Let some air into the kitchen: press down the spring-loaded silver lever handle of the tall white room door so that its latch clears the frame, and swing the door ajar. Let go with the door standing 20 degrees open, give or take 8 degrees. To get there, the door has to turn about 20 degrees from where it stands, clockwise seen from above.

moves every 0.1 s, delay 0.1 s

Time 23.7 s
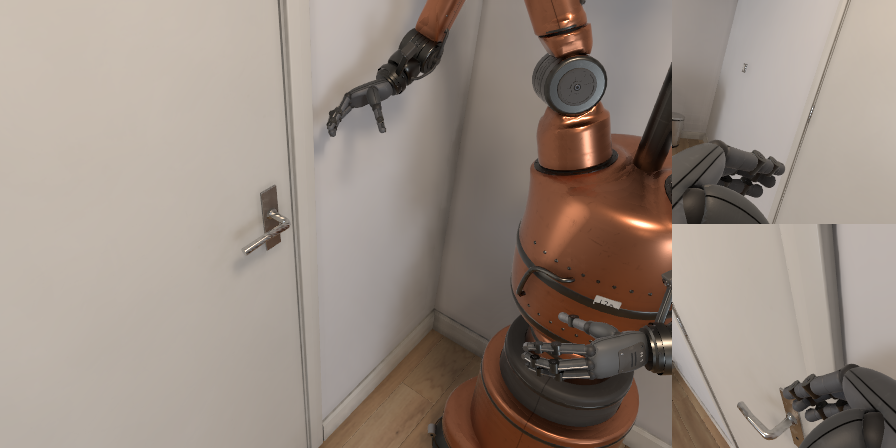C539 R508625482487553416403509521081t513490603i518589604m503590605r489590602e576534514 L570644373433534565572511568081t513510603i518411604m503411605r489410602e644564373

hold
Rt506503501i500503499m500501500
Rt531522501i501508497m500508499r500503499
Rt548548489i503521488m500521494r499511496
Rt542569472i504526481m500528489r497523487
Rt509574461i504522481m500525486r496526483
Rt488552469i502512488m500518487
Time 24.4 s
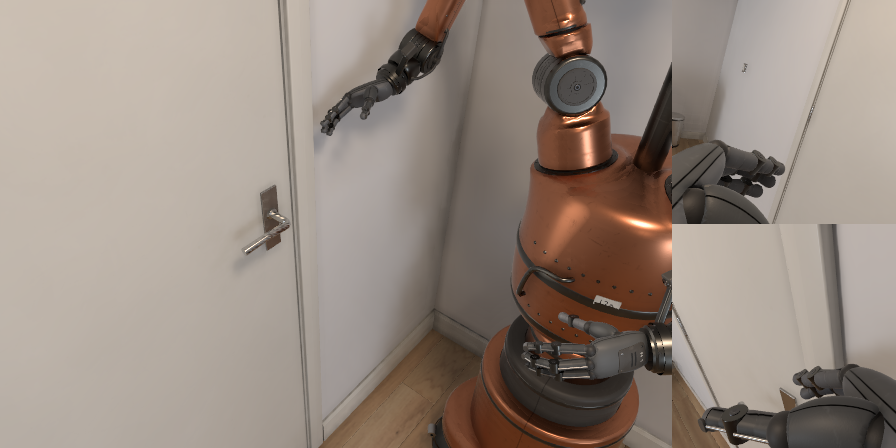C539 R508625482487553416403509521064t562533594i520608594m503610600r488602597e576534514 L570644373433534565572511568081t513510603i518411604m503411605r489410602e644564373

Ri501504495m501508493r498509492
Rt490508496m501502498
Ri499485508m500490507r500497502
Rt501499501i498466508m500470512r502480511
Rt503497503i498457501m500454507r503460511
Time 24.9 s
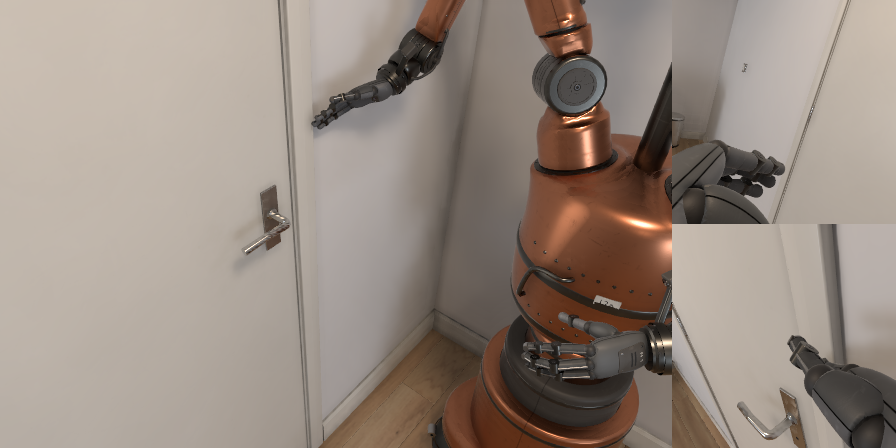C539 R508625482487553416403509521022t550584564i522613589m504624591r485620584e576534514 L570644373433534565572511568081t513510603i518411604m503411605r489410602e644564373

Rt504496503i499469493m500458497r503459503
Rt502498501r502469496
Rt501499501i500495497
Rm500497498r500493497
Rr500497498
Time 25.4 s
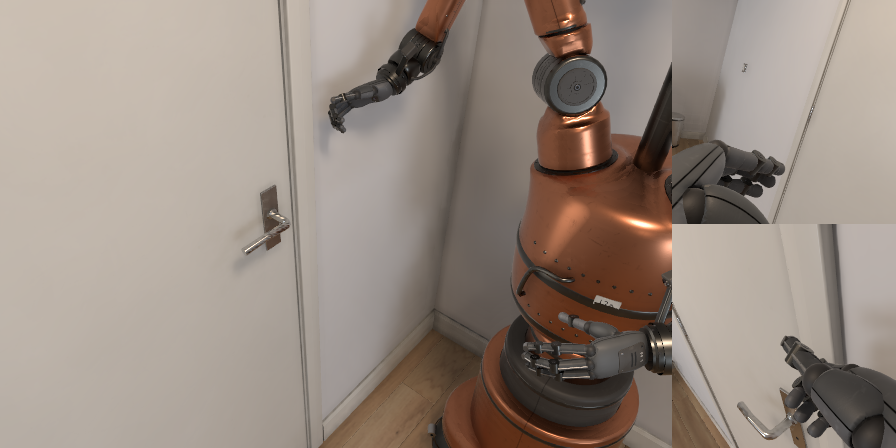C539 R508625482487553416403509521000t554581567i520568588m504572594r489569591e576534514 L570644373433534565572511568081t513510603i518411604m503411605r489410602e644564373

R500502500 L500502500
R500508500t501499500r500499499e500508500 L500508500e500508500
R500516500e501517500 L500516500e500516500
R500523500t500500499e499522500 L500523500e500523500
R500526500t499500500e495524500 L500526500e499526498
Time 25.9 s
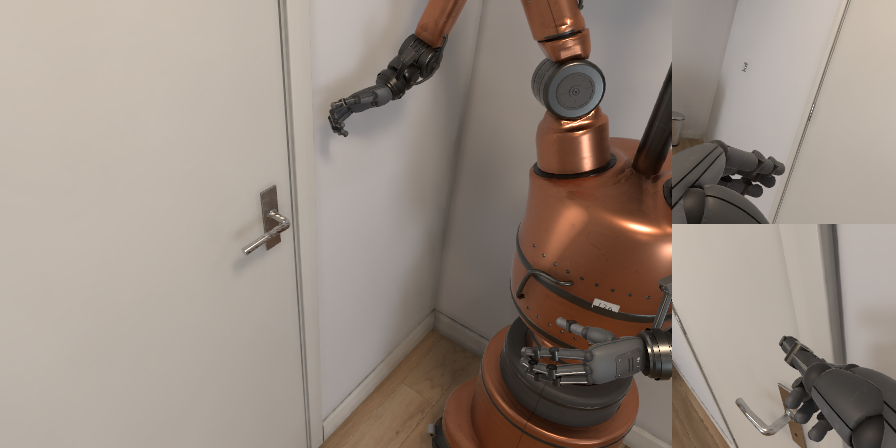C539 R508630482487553416403509521000t555580567i520568588m504571593r489566589e575540514 L570649373433534565572511568081t513510603i518411604m503411605r489410602e644570372

R500524500e497523500 L500524500e499524499
R500522500e500522500 L500522500e500522500
R501521501e501521500 L501521501e500521500
R501521501e500521500 L501521501e500521500
R500520500e501520500 L500520500e500520500
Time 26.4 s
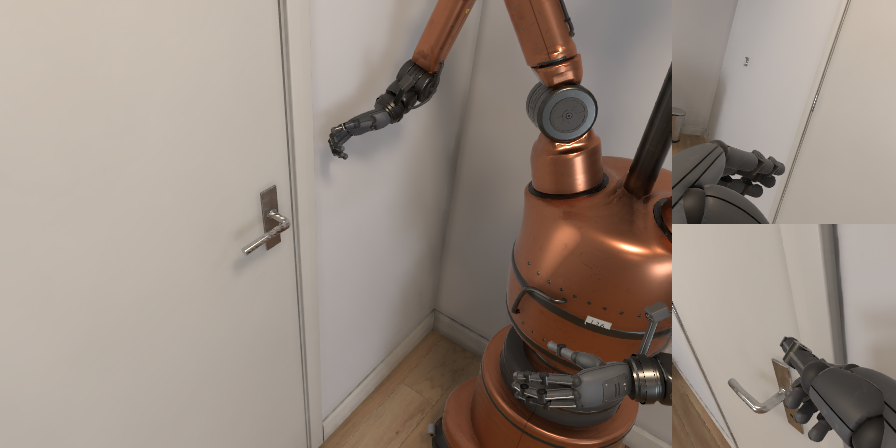C539 R508641482487553416403509521000t554580567i520568588m504571593r489566589e574550514 L570661373433534565572511568081t513510603i518411604m503411605r489410602e644580372

R500518500e502520500 L500519500e501519501
R500514500e507518500 L500514500e502515503
hold
L501501500
hold
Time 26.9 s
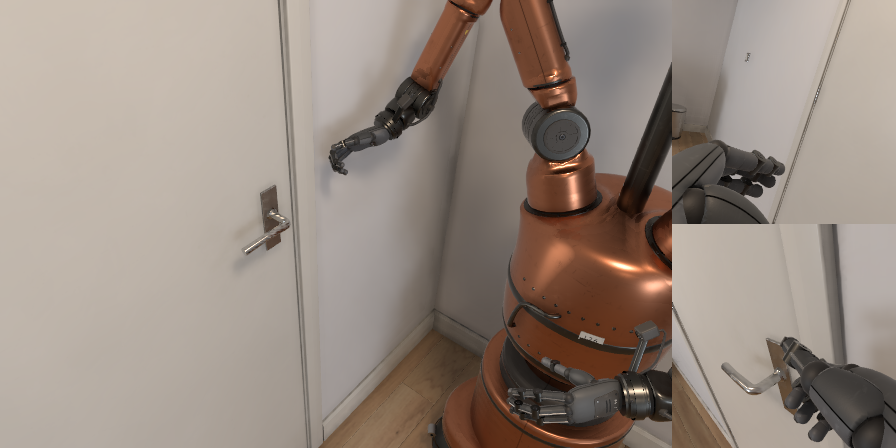C539 R508649482487552416403509521000t554580567i520568588m504571593r489566589e576559514 L570669373433534565572511568081t513510603i518411604m503411605r489410602e645588373

L500501500
hold
hold
R499499498502500499500
R496498495504501498500
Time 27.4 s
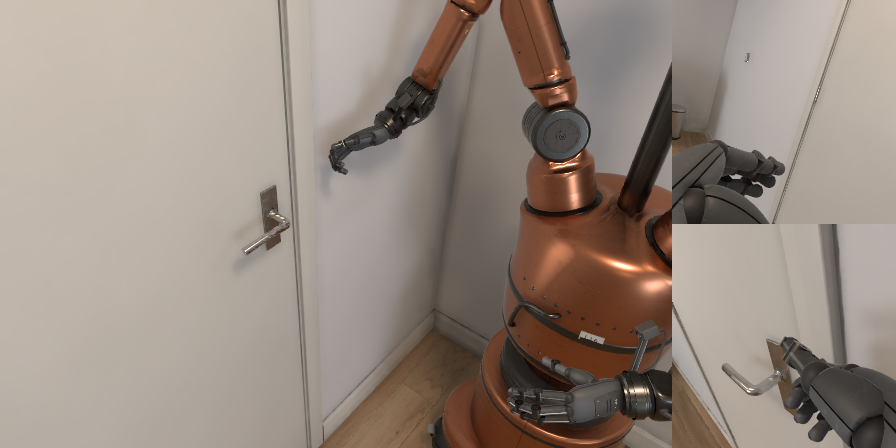C539 R508649482487553416403509521000t554580567i520568588m504571593r489566589e576559514 L570669373433534565572511568081t513510603i518411604m503411605r489410602e644589373

R493497490507501495500
R491496484510501492500
R491496480513501491500
R491498477515500490500
R489503476517501491500
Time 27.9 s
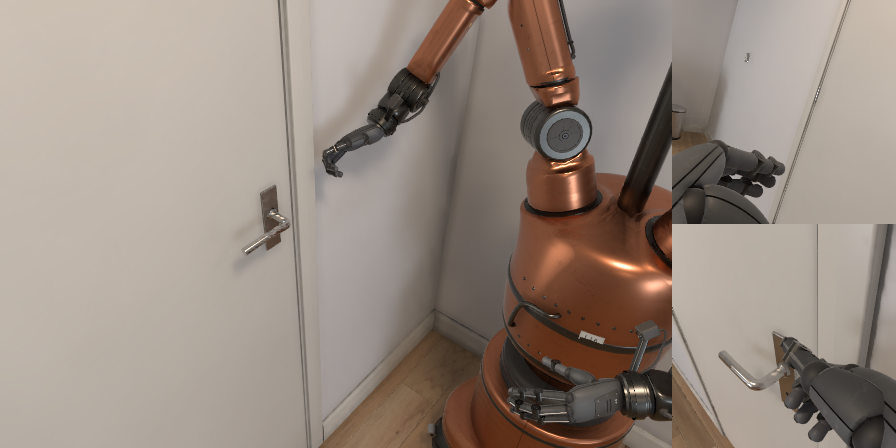C539 R504649474493568427405517525000t554580567i520568588m504571593r489566589e581556512 L570669373433534565572511568081t513510603i518411604m503411605r489410602e644589373

R488508477517502493500
R492510483512502495500
R494507490507502498500
R495504494504502501500e493502493
R496503494504502501500
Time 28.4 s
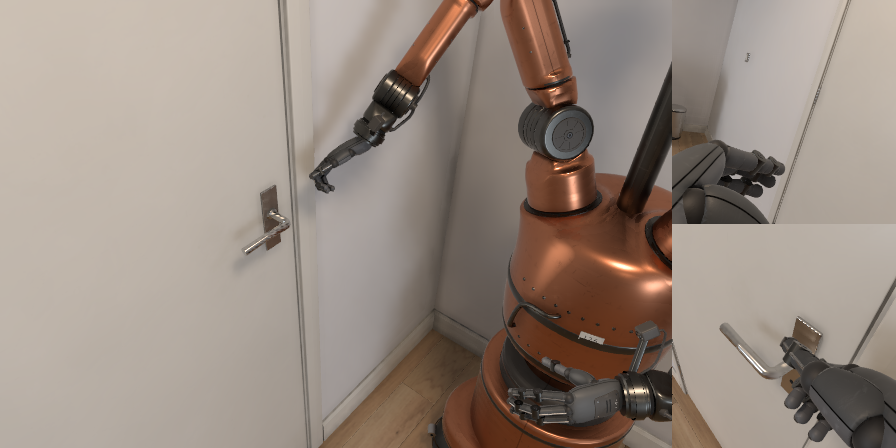C539 R499653466498583444407520532000t554580567i520568588m504571593r489566589e576559509 L570669373433534565572511568081t513510603i518411604m503411605r489410602e645589373

R494505492504502501500
R494507491504502501500
R496505493503502501500
R497504493503502501500
R497504493504502500500
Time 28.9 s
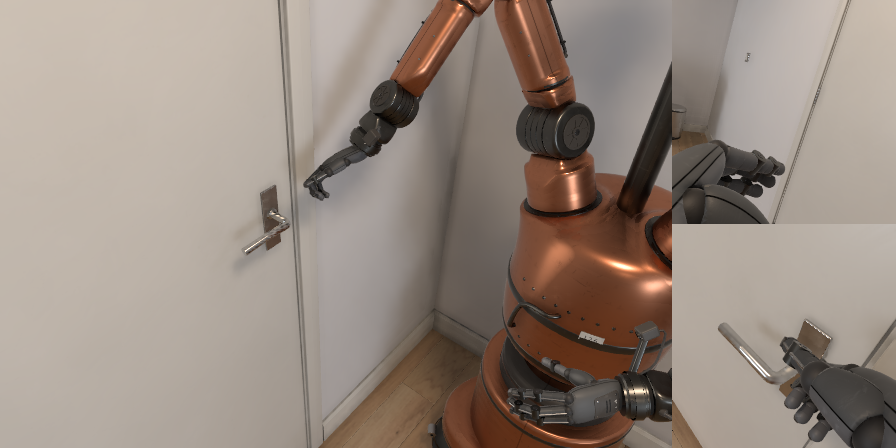C539 R497655462495586449408516536000t554580567i520568588m504571593r489566589e571559504 L570669373433534565572511568081t513510603i518411604m503411605r489410602e644589373

R493508486507504502500
R489512477510507506500
R489511473512510509500
R491507475512510511500
R494504480512510511500
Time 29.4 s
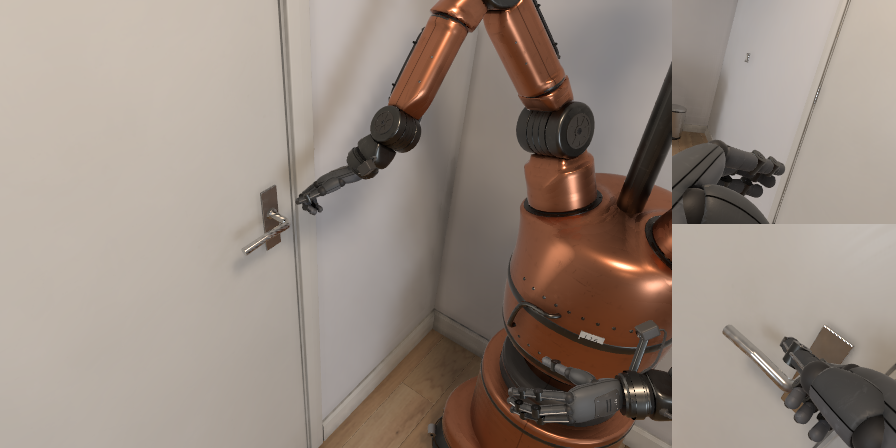C539 R491660453481592465412500548000t554580567i520568588m504571593r489566589e562564492 L570669373433534565572511568081t513510603i518411604m503411605r489410602e644589373

R495502485512509511500
R495500488513509511500
R495499489513509511500
R494499489513509511500
R492499490513508510500
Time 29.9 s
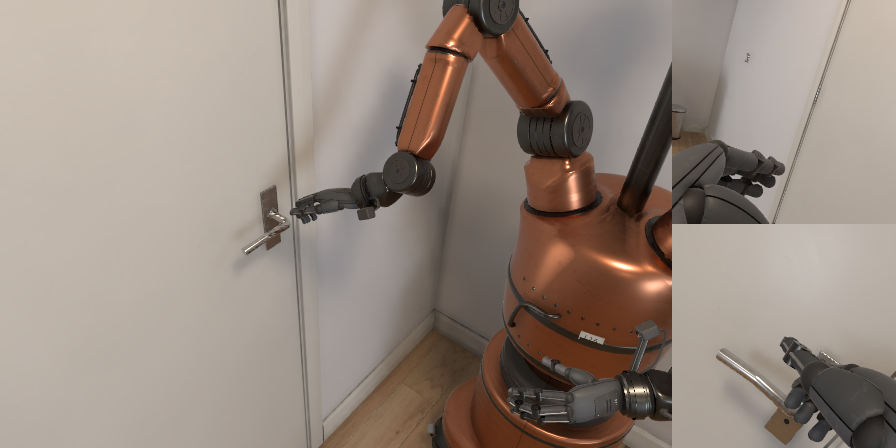C539 R488660446458591491424471558000t554580567i520568588m504571593r489566589e556570476 L570669373433534565572511568081t513510603i518411604m503411605r489410602e644589373

R490500490514508510500
R489500490514507511500
R487502489513506512500
R484504489513506513500
R482506489513506513500
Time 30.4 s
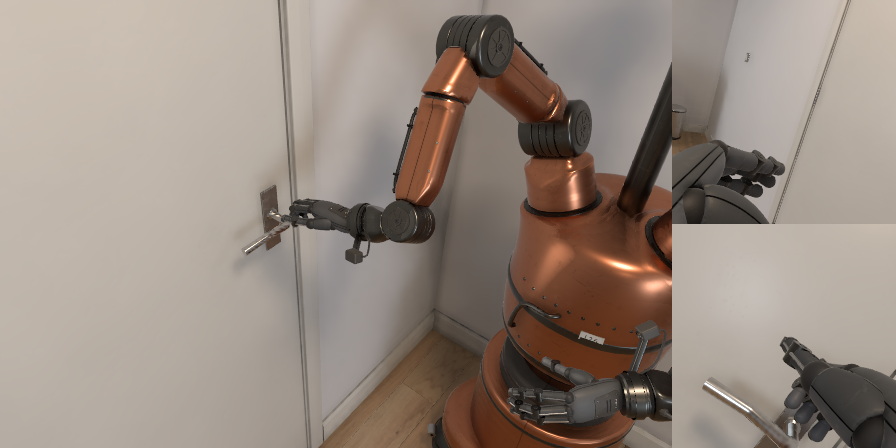C539 R482660441443581517439445557000t554580567i520568588m504571593r489566589e553580462 L570669373433534565572511568081t513510603i518411604m503411605r489410602e644589373

R481507490512505513500
R484507491511504512500
R488505493510503510500
R492503495507502507500
R495501497504502505500
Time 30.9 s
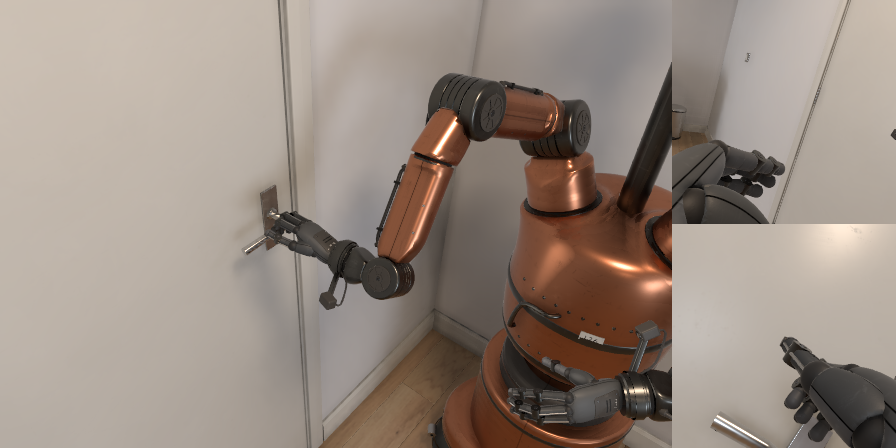C539 R473663437430561538458422547000t554580567i520568588m504571593r489566589e550598447 L570669373433534565572511568081t513510603i518411604m503411605r489410602e644589373

R498500499502501503500
hold
hold
R492498508
R483498515
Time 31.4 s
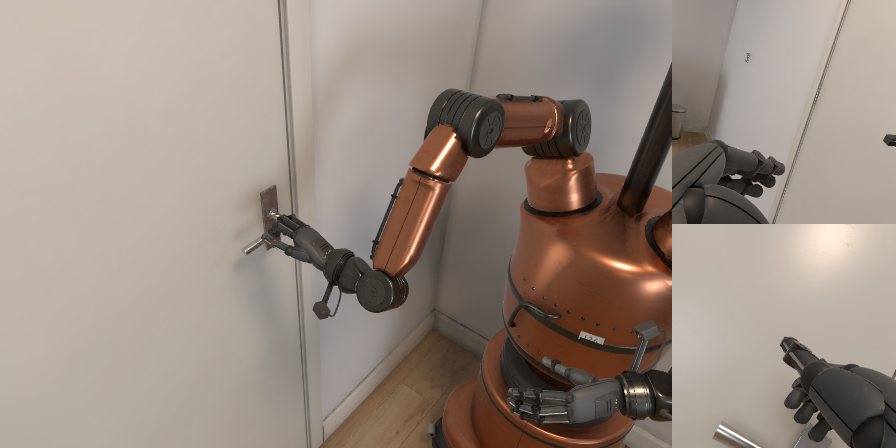C539 R472663436428555541463419545000t554580567i520568588m504571593r489566589e550602444 L570669373433534565572511568081t513510603i518411604m503411605r489410602e644589373

R474499523
R471503526
R474514523
R480524518
R488529511
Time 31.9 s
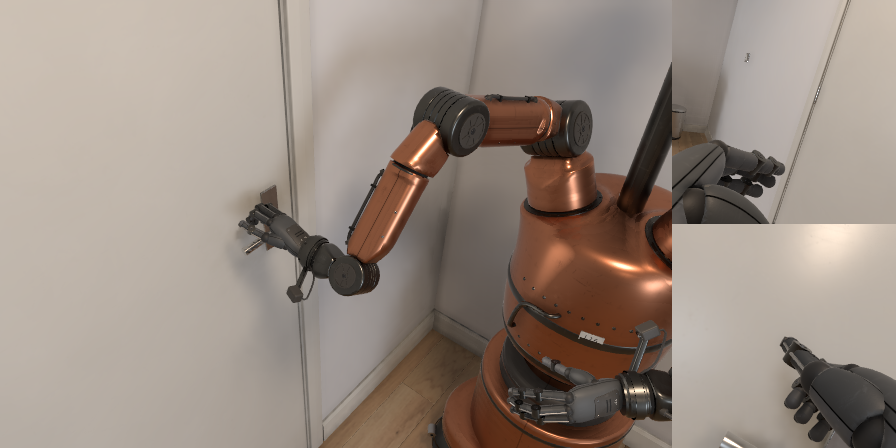C539 R458667448428556541463419545000t554580567i520568588m504571593r489566589e543608450 L570669373433534565572511568081t513510603i518411604m503411605r489410602e644589373

R495527504
R500520501
R501512500
hold
R500502500
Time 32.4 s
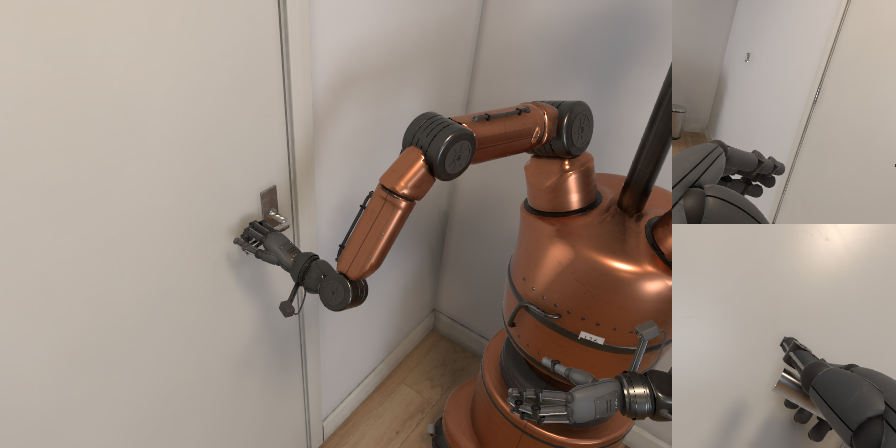C539 R456677450428555541463419545000t554580567i520568588m504571593r489566589e541616449 L570669373433534565572511568081t513510603i518411604m503411605r489410602e644589373

Ri499487493m500486492
Ri499490493m500489493r500495496
Rt499501500i500496497m500495498r500494496
Rt498501499i500496497m500496497r500494496
Rt497502499i500496497m500495497r501495497
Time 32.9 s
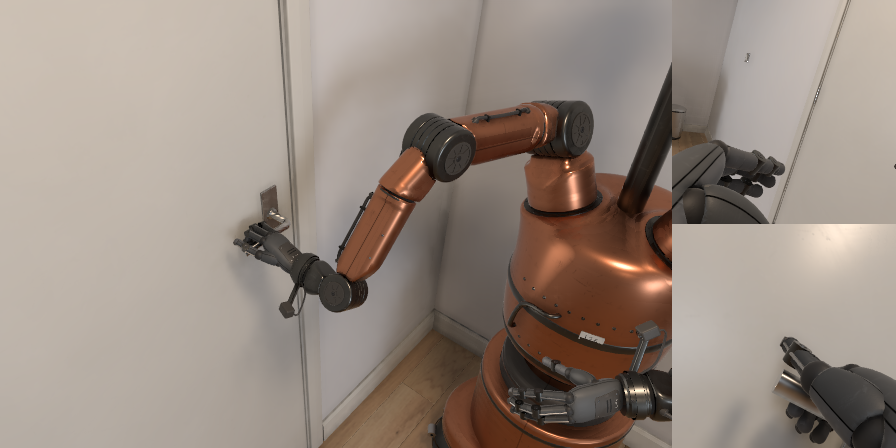C539 R456677449428556541463419545000t554580567i519558582m504560587r489563586e541616449 L570669373433534565572511568081t513510603i518411604m503411605r489410602e644589373

Ri500495496m500495496r501494497
Rt496502499i500496496m500495496r500495497
R501501500i500496497m500496496r500495497
R501502500501500499500t497501499r500497498
R502506501504500496500t497501500i500497497m500497497r500497498
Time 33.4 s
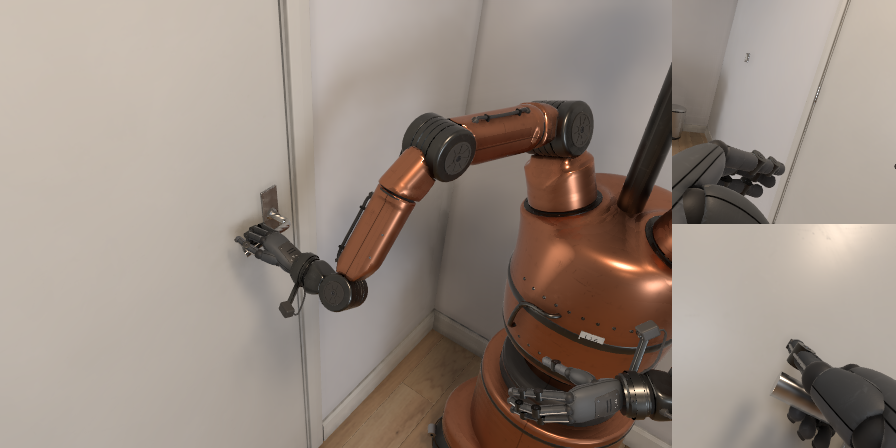C539 R456677450428556541463419545000t549583566i519552578m504553581r489556581e541616449 L570669373433534565572511568081t513510603i518411604m503411605r489410602e644589373

R502509502507500494500t498501500m500497497r500497498
R503512503511499491500i500497497m500497497
R505515504513499489500m500498497r500497498
R506515505513500488500m500498497
R506515506513500487500i499498497m501498497r500498498
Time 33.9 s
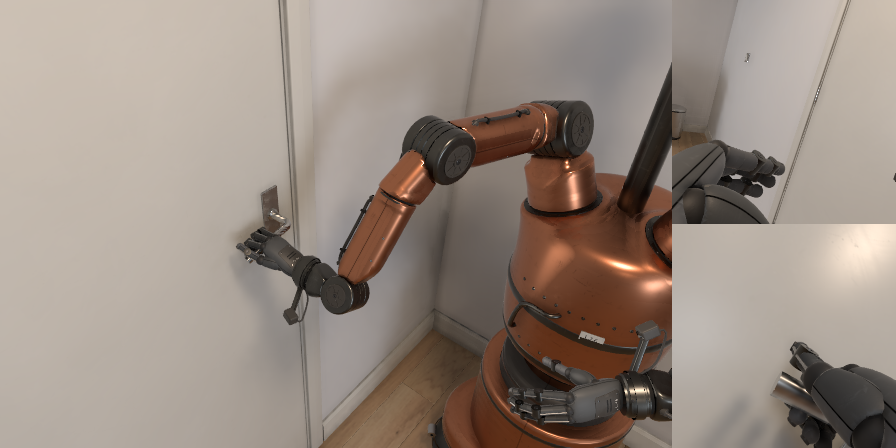C539 R457681451435557550452418532000t546584566i519549576m504549577r489553578e541617449 L570669373433534565572511568081t513510603i518411604m503411605r489410602e644589373

R507515507514499487500i499498497m501498497r500498498
R507515508514499488500i500498497m500498497r500498498
R507513508512500489500i500498497m500498497r500498498
R507511507510500491500i500498497m500498497r500498498
R504508504506500494500i500498497m500498497r501498498
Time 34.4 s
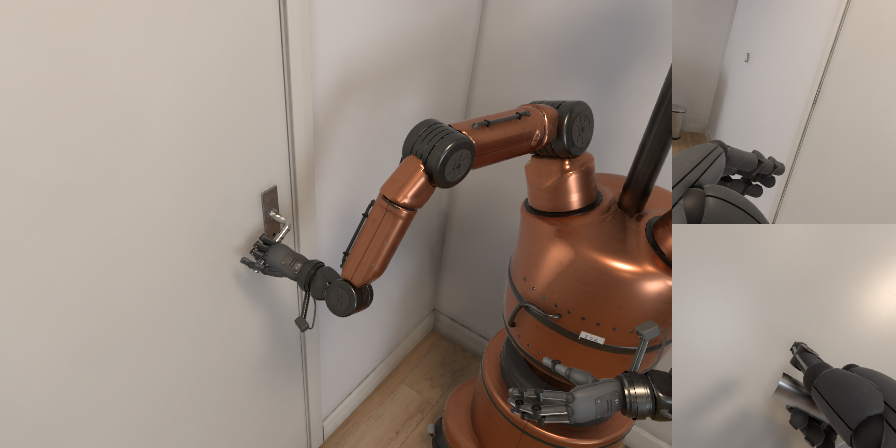C539 R461688456449556566433426511000t546584566i518547574m504546572r489552576e541619448 L570669373433534565572511568081t513510603i518411604m503411605r489410602e644589373

R502506502i500498497m500499497r501498498
Ri500498497m500499497r500498498
Ri500498497m500499497r500498498
Ri500498497m500499497r500498498
R503504499i500498497m500499497r500498498
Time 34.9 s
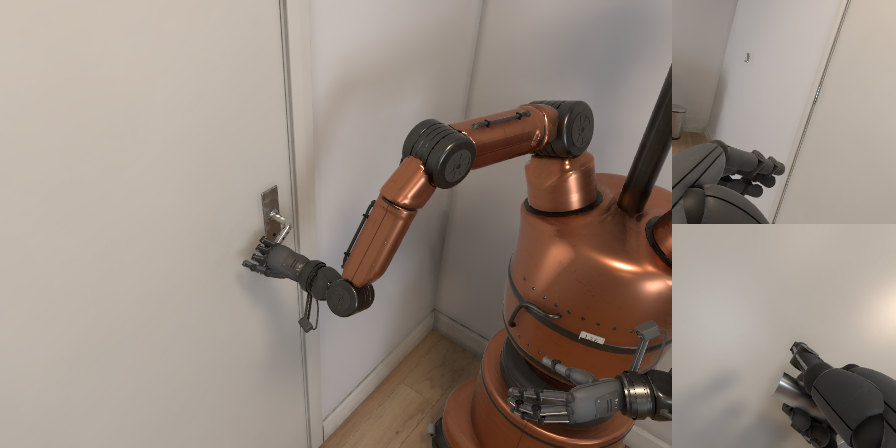C539 R462688456451555568431428509000t546584566i518544571m504544567r490550573e541619448 L570669373433534565572511568081t513510603i518411604m503411605r489410602e644589373

R506504496i500498497m500499497r500498498
R509504492499500500500i500498497m500499497r500498498
R513504488499501499500m500499497r500498498
R518504482499502499500i500498497m500499497r500498498
R521504477499503499500m500499497r500498498
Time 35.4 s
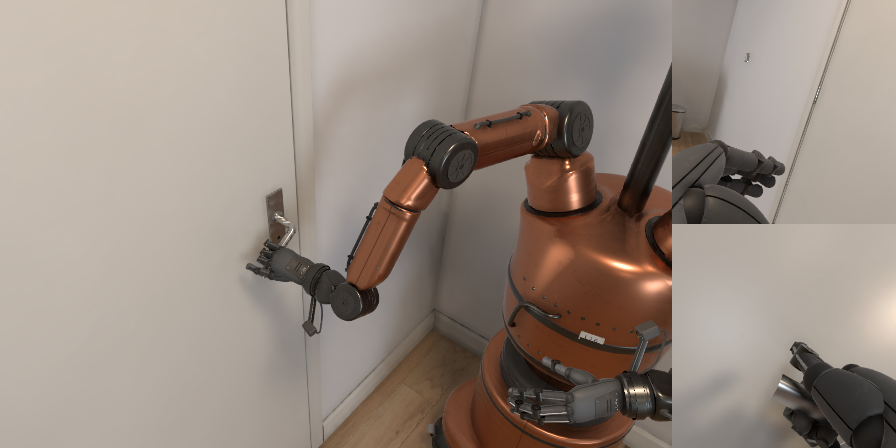C539 R466688453453556568430429510000t546584566i518541570m504544563r490549570e543618446 L570669373433534565572511568081t513510603i518411604m503411605r489410602e644589373

R525504472498503499500i500498497r500498498
R527504468498503499500i500499497m500500497r500499498
R526502464496503502500i500499497m500500497r500499498
R523500462493504505500i500499497m500500497r500499498
R520497460491504508500i500499497m500500497r500499498
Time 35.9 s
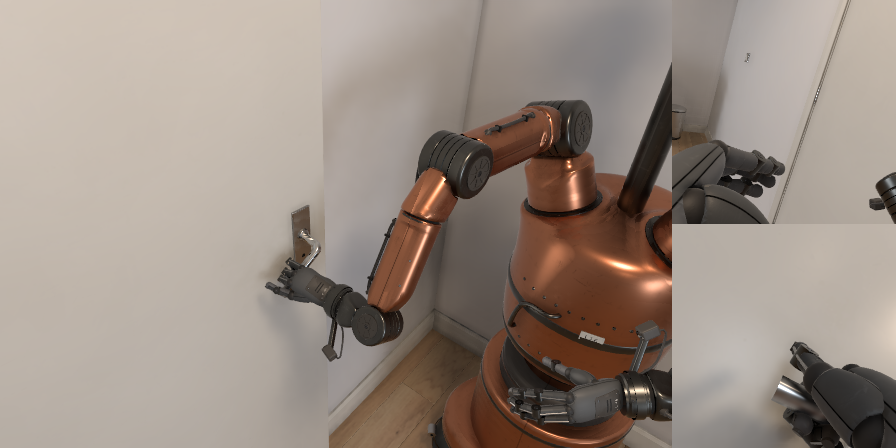C539 R478688436457559568432429518000t546584566i518540568m504543560r489548568e549620438 L570669373433534565572511568081t513510603i518411604m503411605r489410602e644589373

R517495461490503511500i500499497r500499498
R514493463489503512500m500500498
R511492466489503513500
R509492470489502514500t502499500i500501499m500501502r500499500
R506491474490501515500t506497501i500506505m500504512r500498502
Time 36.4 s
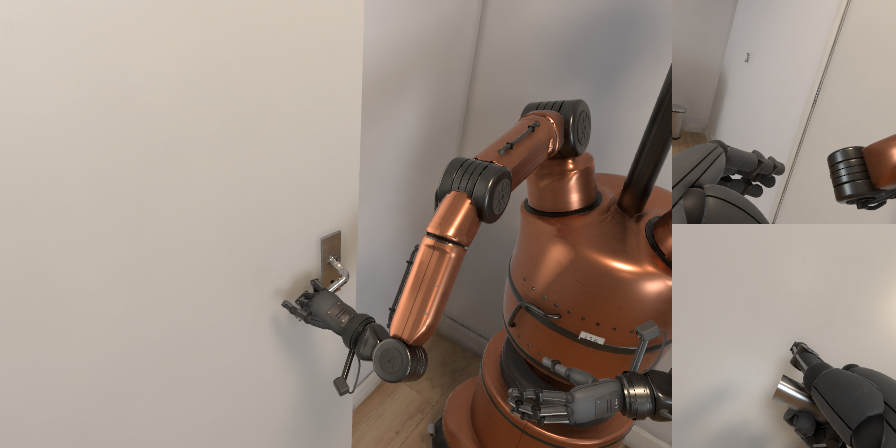C539 R485684417450562561448422536000t546584566i518539566m504541558r489547566e556629430 L570669373433534565572511568081t513510603i518411604m503411605r489410602e644589373

R504490479491501515500t508496501i500508506m500506516r500499506
R502490484491501515500i501508505m500509517r500500507
R501492489493500513500i502526517m500526524r500519520
R500495494495500510500i501528516m500522519r499522518
R500497497497500506500i500526511r499522513
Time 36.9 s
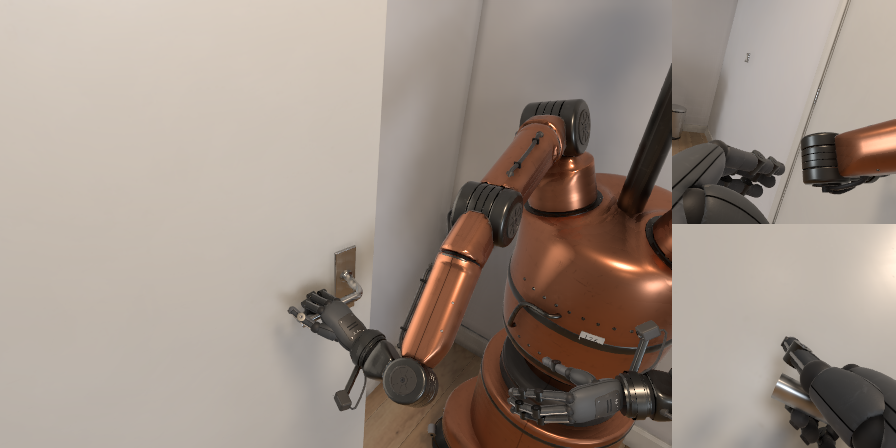C539 R486678407437557553467419548000t554580567i519557583m504559588r489555584e561636427 L570669373433534565572511568081t513510603i518411604m503411605r489410602e644589373

Ri500508503m500507503r499520505
Ri500497500
Rr500507501
Ri500496499r500502499
Rr500499499
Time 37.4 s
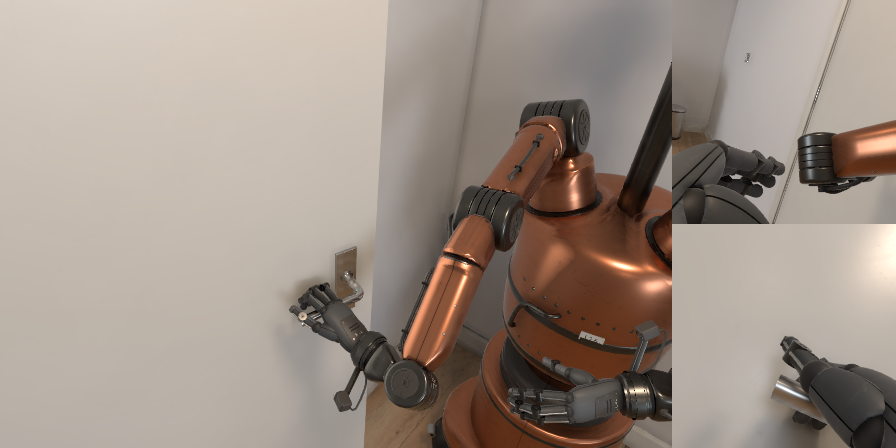C539 R486678407435556552470419550000t554580567i520568588m504570594r488579592e561637427 L570669373433534565572511568081t513510603i518411604m503411605r489410602e644589373

R500497500r500497499
R500492499r500496499
R501484498r500494499
R502478495500499500500r500491499
R502471490500496500500r500491499
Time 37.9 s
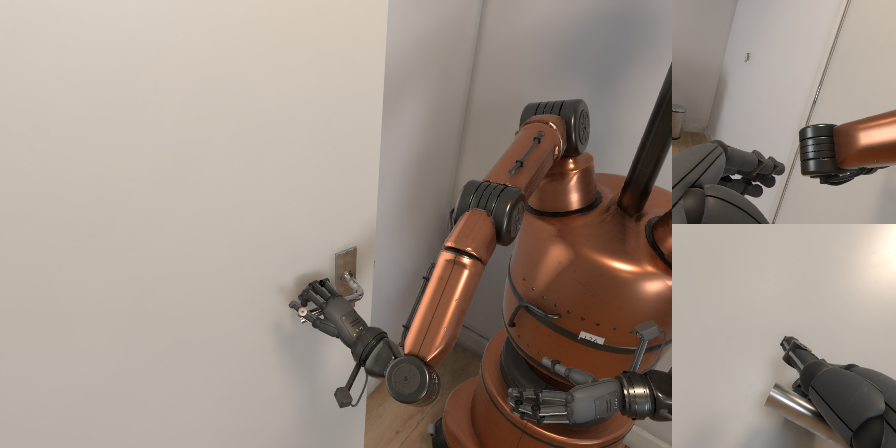C539 R486673406435556552470419550000t554580567i520568588m504571594r488574590e561634427 L570669373433534565572511568081t513510603i518411604m503411605r489410602e644589373

R502467484500492500500
R502471476500490500500
R501480470500490500500
R501489473500493500500
R501495480499495501500
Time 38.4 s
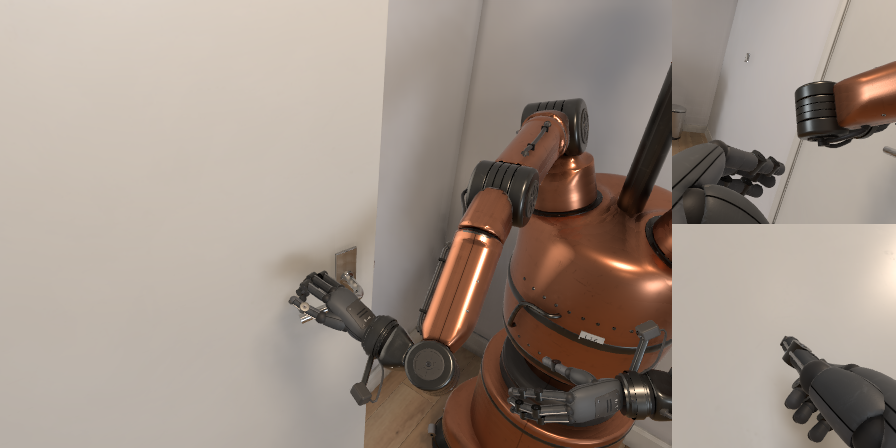C539 R487660394428556542463419545000t554580567i520568588m504571594r488566589e564623426 L570669373433534565572511568081t513510603i518411604m503411605r489410602e644589373

R501498490
R500499497500499500500
hold
R500500501
hold
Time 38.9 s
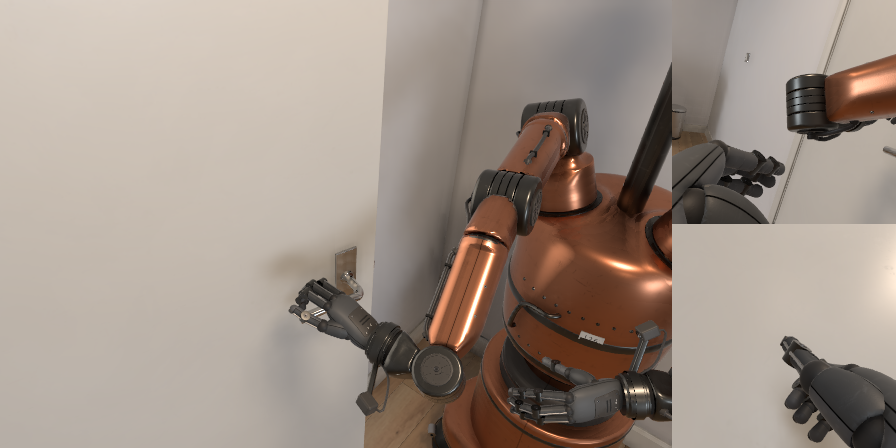C539 R487659390427556540462419544000t554580567i520568588m504571594r488566589e565626424 L570669373433534565572511568081t513510603i518411604m503411605r489410602e644589373

hold
hold
hold
hold
hold
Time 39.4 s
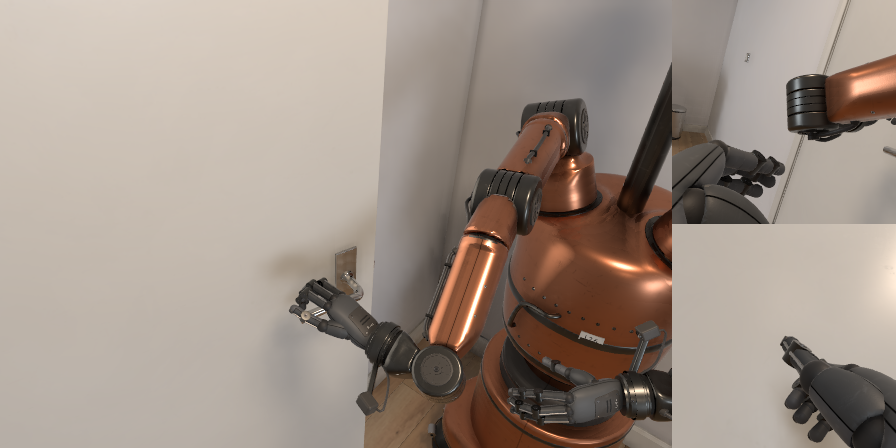C539 R487659390427556540462419544000t554580567i520568588m504571594r488566589e565626424 L570669373433534565572511568081t513510603i518411604m503411605r489410602e644589373

hold
hold
hold
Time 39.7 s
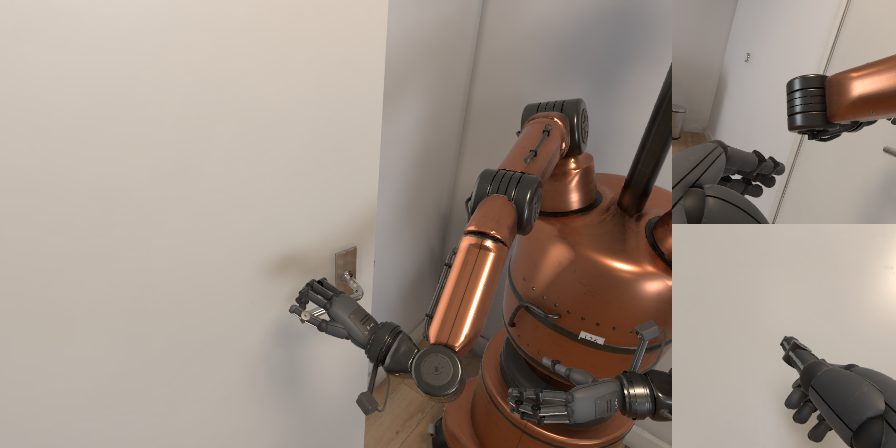C539 R487659390427556540462419544000t554580567i520568588m504571594r488566589e565626424 L570669373433534565572511568081t513510603i518411604m503411605r489410602e644589373

hold
hold
hold
hold
hold
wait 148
done
